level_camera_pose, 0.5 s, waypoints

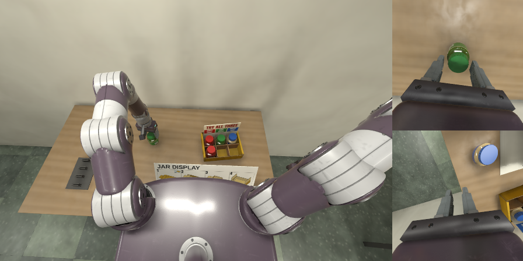R 418 745 186, 0 100 0, -98 0 18, 24. L -257 823 455, 0 100 0, -98 0 17, 62. Base. Camera 906, 0 86 51, 100 0 0
R605686297500600500402500518024 L436706364500600500402500517062 B500500500

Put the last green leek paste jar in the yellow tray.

L436706364500600500402500517056
